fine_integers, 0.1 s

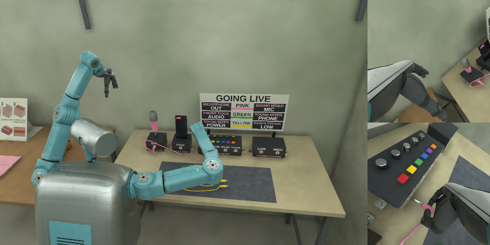R 563 -448 27, 19 39 -90, -4 -91 -40, 1, tips 18 35 105, 19 57 108, 6 44 63. L 542 29 446, 0 0 -100, -100 0 0, 96, tips 15 12 123, 21 -106 124, 4 -106 125. Base. Camera -618 -588 967, 84 17 -51, 17 -98 -6
56278,-44829,2736,-27198,1088,-2522,56,1800,3528,10505,1885,5745,10770,646,4425,6305,54176,2938,44628,-22218,22203,14,9600,1518,1196,12311,2119,-10566,12424,410,-10620,12530,0,0,0

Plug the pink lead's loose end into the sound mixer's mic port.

56792,-44871,2736,-27208,1081,-2547,0,1931,4752,9811,2113,4429,9965,649,4432,6304,54177,2938,44630,-22219,22204,13,9600,1518,1196,12310,2119,-10566,12424,410,-10620,12529,-1,0,0
